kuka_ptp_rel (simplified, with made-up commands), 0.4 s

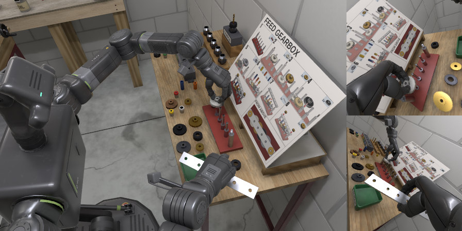R joints 106 59 -82 118 -96 43 -162, 508 -107 138, 25 28 -93, 62 69 37, 26, tips 15 25 124, 24 66 126, 6 67 125, -10 43 56, -22 42 51. L joints 108 49 -83 90 91 -67 8, 593 203 109, 0 0 -100, -82 57 0, 10, tips 15 -32 124, 24 -57 125, 6 -57 125, -10 -43 56, -22 -42 51. Torso joints 185. Base. Camera 404 -448 782, 2 67 -74, 98 -14 -10

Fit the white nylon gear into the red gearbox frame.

R: GRIP(11.5)
L: PTP_REL {A1 -0.88, A2 0.19, A3 -0.20, A4 0.52, A5 -0.67, A6 0.86, A7 0.28}
L: GRIP(0.0)
L: SET_thumb({thumb_x -2.1, thumb_y 0.0, thumb_z -0.8})
